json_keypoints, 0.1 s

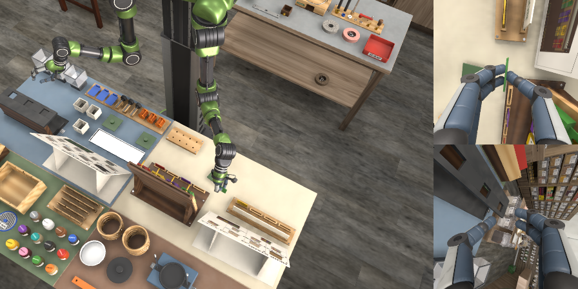R 443 -526 1058, 66 -55 -50, 38 -32 86, 32, tips 0 -25 145, 12 23 146, -12 24 147. L 437 529 920, 1 17 -98, 100 0 1, 0, tips 0 8 145, 12 -7 146, -12 -7 146. Base. Camera 1132 732 2602, -46 -17 -87, -48 88 8
{"right": {"points": [363.7, -459.1, 1118.0, 433.5, -517.4, 1035.5, 453.3, -534.0, 1080.1], "thumb": [0.0, -25.1, 145.3], "index": [11.5, 23.4, 146.1], "middle": [-11.5, 23.8, 146.8]}, "left": {"points": [435.9, 508.3, 1038.4, 447.4, 529.2, 920.4, 427.4, 529.2, 920.1], "thumb": [0.0, 7.8, 144.5], "index": [11.5, -7.2, 146.5], "middle": [-11.5, -7.0, 146.5]}, "base": [0.0, 0.0, 0.000]}

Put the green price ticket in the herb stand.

{"right": {"points": [363.8, -459.1, 1118.0, 433.5, -517.3, 1035.3, 453.4, -534.0, 1080.1], "thumb": [0.0, -24.6, 145.8], "index": [11.5, 23.5, 146.1], "middle": [-11.5, 23.7, 146.9]}, "left": {"points": [448.2, 440.2, 1032.3, 455.6, 457.8, 913.4, 435.6, 457.9, 913.8], "thumb": [0.0, -3.6, 139.4], "index": [11.5, 2.5, 142.5], "middle": [-11.5, 2.5, 142.4]}, "base": [0.0, 0.1, 0.000]}
